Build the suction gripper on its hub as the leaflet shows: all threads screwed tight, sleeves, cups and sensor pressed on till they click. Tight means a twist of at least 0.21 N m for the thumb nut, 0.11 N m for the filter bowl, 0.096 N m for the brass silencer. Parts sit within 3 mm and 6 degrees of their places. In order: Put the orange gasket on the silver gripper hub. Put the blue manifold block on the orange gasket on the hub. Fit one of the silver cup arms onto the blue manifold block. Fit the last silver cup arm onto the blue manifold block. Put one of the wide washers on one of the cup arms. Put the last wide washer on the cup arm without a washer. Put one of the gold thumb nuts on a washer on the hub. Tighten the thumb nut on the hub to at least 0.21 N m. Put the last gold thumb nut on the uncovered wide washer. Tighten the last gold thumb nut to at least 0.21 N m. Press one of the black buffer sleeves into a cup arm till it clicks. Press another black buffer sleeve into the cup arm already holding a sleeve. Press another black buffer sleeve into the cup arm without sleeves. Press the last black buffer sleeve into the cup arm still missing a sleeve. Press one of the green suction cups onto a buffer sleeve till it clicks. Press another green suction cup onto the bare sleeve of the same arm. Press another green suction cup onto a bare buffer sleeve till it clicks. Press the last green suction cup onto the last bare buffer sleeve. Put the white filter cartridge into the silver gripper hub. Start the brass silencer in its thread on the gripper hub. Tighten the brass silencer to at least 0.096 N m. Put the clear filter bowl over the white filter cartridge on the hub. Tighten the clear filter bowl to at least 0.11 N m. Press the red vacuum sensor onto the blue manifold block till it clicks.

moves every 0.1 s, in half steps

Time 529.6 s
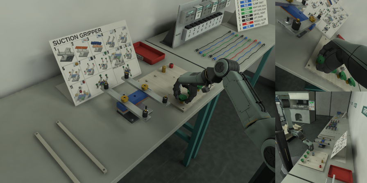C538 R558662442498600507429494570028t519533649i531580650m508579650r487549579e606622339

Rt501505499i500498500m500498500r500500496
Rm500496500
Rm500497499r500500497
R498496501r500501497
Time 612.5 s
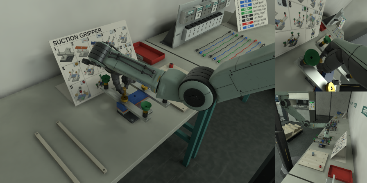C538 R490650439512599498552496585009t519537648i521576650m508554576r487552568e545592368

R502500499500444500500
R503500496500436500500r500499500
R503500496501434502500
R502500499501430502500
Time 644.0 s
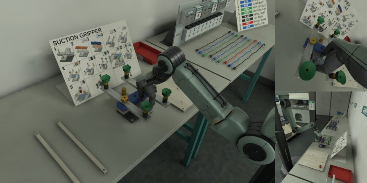C538 R514648415511599493445512582019t520529649i520584651m508551588r487549579e590620346

R501498497500426500500m500501502
R500502500500428500500
R498502501498430501500
R499500498498428501500
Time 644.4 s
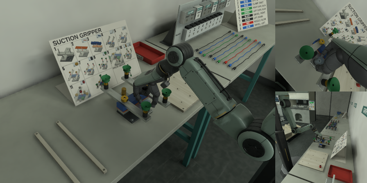C538 R514648415514599500409513540020t520529649i520584651m508552589r487548579e590619350

R501498497499426503500
R502500499498424501500
R500500500500430500500t500503500i501495500
R500500500498446501500t500507500i501493500
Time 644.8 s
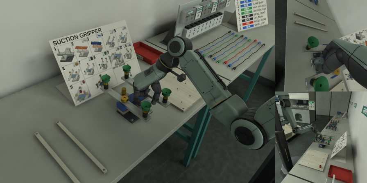C538 R514648415512599507401512492020t520529649i520584651m508552589r487548579e587617357

R500500500497478499500i501493500
R500498500499528498500t499500500
R500498500500566500500t500503499i501494498
R500500500500578500500t501509497i501490497m500500497r500501497
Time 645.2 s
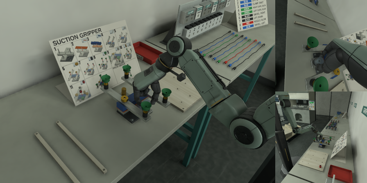C538 R514648415512599505401512499015t519532649i521579651m508552589r487548579e588617356

R501500502500576500500t502513497i502487496m500500496r500500496
R501500502502574499500i501487497
R501498502502574499500m500500496r500500497
R503498501503574501500m500500496r500500497
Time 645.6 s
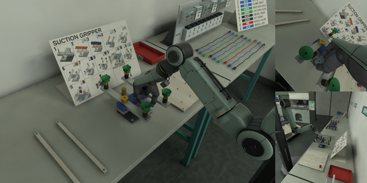C538 R514648416513599497416513553013t520534649i521579650m508552585r487548575e591619348

R503498501503572501500m500500496r500500497
R501500502502572499500m500500496r500501497
R501500502499574498500m500500496r500501497
R503498501499574498500
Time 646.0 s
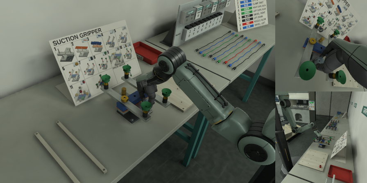C538 R514648416509599491457512589013t520534649i520579651m508552580r487549571e589619346

R502498499502574499500m500500497r500501497
R502500499502576499500
R502498499499576498500t500508498i501491498m500501499
R502498499499560498500t500502499i500497499m500500501r500499501
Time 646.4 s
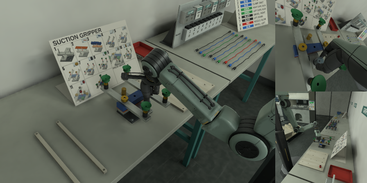C538 R514648416503599488513512598013t520534649i520579651m508553577r487550568e581617348

R500498500499532498500t500499500i500501500r500499502
R500498500499480498500
R500500500500436500500t500499500
R499498498498422501500t500499500i500501500
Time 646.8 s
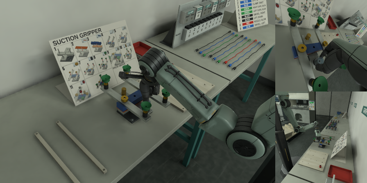C538 R514648416505599488504512599016t521532649i520580651m508553578r487549570e582618348

R499498498498422501500t500497500i500503500
R497500499501424502500t500496500i499504500
R497502499501426502500t500498500i499504499
R499500498501426502500i500502500m500500504r500500503
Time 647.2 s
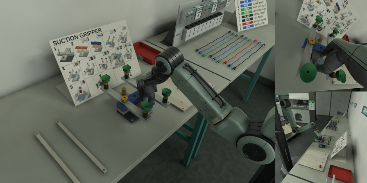C538 R514648415512599492449513585021t520528649i520584651m508553578r487549570e589619346

R501498497499428503500i500500499m500500507r500499506
R502500499498428501500t499500500i500498500m500500507r500499507
R500500500498426501500m500500506r500499505
R499500498499426503500m500499504r500500503
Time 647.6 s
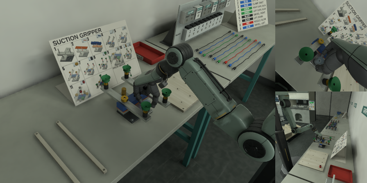C538 R514648415514599498415513552021t520529649i520584650m508552585r487548577e590619349

R499500498499426503500m500500503r500500502
R501500497500424500500m500501502
R500498500500426500500t500502500i500498500
R500500500498438501500t500505500i501494500
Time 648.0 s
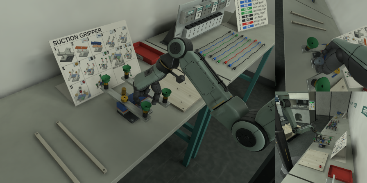C538 R514648415512599506401512497020t519529649i520584650m508552589r487548579e587617356

R500500500497460499500t500509500i501491500
R500498500497508499500t500505500i501494500
R500500500500554500500t500502499i501496499
R500500500500576500500t501506498i501493498m500500498r500501498
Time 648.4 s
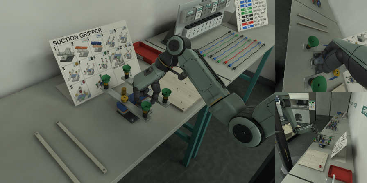C538 R514648416512599506401512492015t519532649i521579651m508553589r487548579e587617356

R500500500500578500500t502511497i501489497m500500496r500500496
R501500502500576500500i501489497
R501500502502574499500t502512498i502487497m500500496r500500497
R501498502502574499500m500500496r500500497
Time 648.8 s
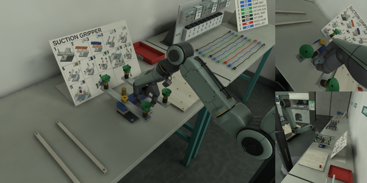C538 R514648416513599498413513548013t519533649i521578650m508553585r487548575e591619349

R503498501502572499500t502512497m500500496r500500497
R503498501502572499500m500500496r500500497
R502500499502574499500m500500496r500501497
R500500500502574499500
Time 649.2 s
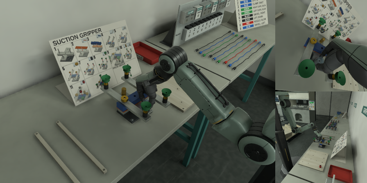C538 R514648416511599492446512583013t520534649i521579651m508553580r487549572e589620346

R502498499500574500500m500500497r500501497
R502498499499576498500
R502500499499578498500t502510498i501489497m500501498r500501498
R500498500499566498500t500504499i500495499m500501500r500500501
